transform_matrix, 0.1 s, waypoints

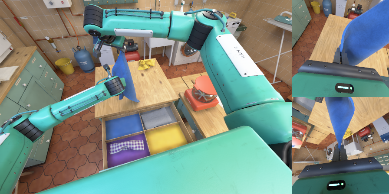R 700 -58 1298, 48 -38 -79, 63 78 0, 3. L 662 22 1115, 78 4 -63, 4 -100 0, 3. Base. Camera 130 -21 1603, 59 -17 -78, -28 -96 0
right matrix: -0.615 0.628 0.478 0.700 0.498 0.779 -0.382 -0.058 -0.612 0.003 -0.791 1.298; gripper: 0.003
left matrix: 0.625 0.044 0.779 0.662 0.025 -0.999 0.036 0.022 0.780 -0.003 -0.625 1.115; gripper: 0.003
base: 0.000 0.000 0.000

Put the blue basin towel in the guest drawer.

right matrix: -0.613 0.697 0.373 0.681 0.598 0.717 -0.358 -0.057 -0.517 0.004 -0.856 1.291; gripper: 0.000
left matrix: 0.735 -0.070 0.675 0.655 -0.063 -0.997 -0.035 0.039 0.675 -0.017 -0.737 1.123; gripper: 0.001
base: -0.001 0.000 0.000
